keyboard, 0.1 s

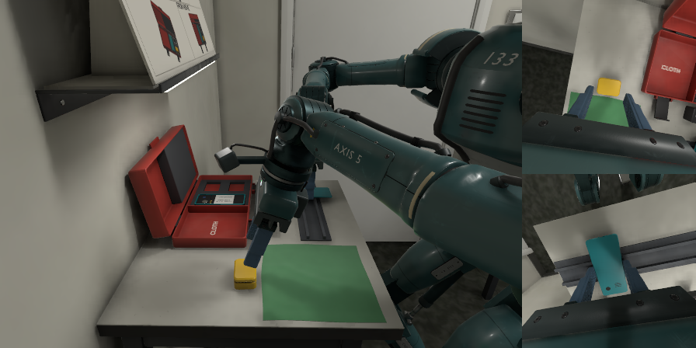R 108 351 683, 0 100 0, -2 0 -100, 49. L -15 309 409, -34 94 1, 2 0 100, 54. Base. Camera 378, 0 42 91, 100 1 0

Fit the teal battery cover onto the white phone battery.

R> a4 r10 s1 x6
